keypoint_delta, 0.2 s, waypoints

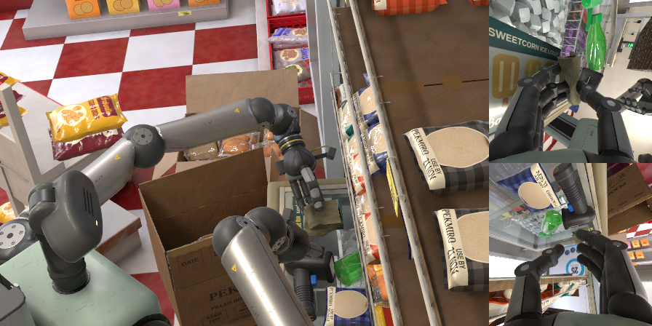R -15 1101 1126, 23 79 57, -93 0 37, 19, tips 0 -19 145, 23 17 147, 0 18 147, -23 17 147. L 29 1237 1402, 28 50 -82, 13 -87 -48, 6, tips 0 15 147, 23 -23 153, 0 -8 144, -23 -12 147. Camera 2109, -7 61 79, 99 11 0

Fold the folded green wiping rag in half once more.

R500500500504500499496500502t500499500i500500500m500500500r500500500 L499501502500505504501495498t500494498i500505498m500506498r500500500
